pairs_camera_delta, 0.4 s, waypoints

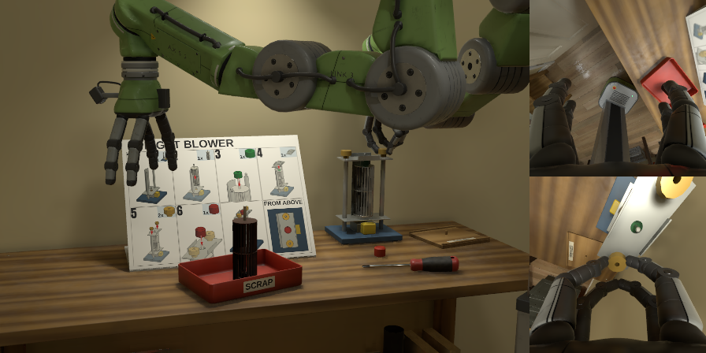R 309 -74 1655, 10 96 28, -71 -13 69, 19, tips 18 -18 146, 18 17 146, -18 6 142, -18 -4 141. L -202 -11 1088, 0 98 18, 30 -17 94, 126, tips 18 74 147, 18 -74 147, -18 -74 147, -18 74 147. Base. Camera 1298, 0 -98 -18

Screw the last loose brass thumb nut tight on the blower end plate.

R: position x=+5 y=+2 z=-12 rotation rx=+0.1 ry=+51.2 rz=+8.7 grip=-15 thumb thumb_x=+0 thumb_y=+26 thumb_z=-13 index index_x=+2 index_y=-37 index_z=-21 middle middle_x=+0 middle_y=-24 middle_z=-14 ring ring_x=+0 ring_y=+22 ring_z=-14 | L: position x=+0 y=+0 z=+0 | base forward=+0 left=+0 turn_left=+0.0
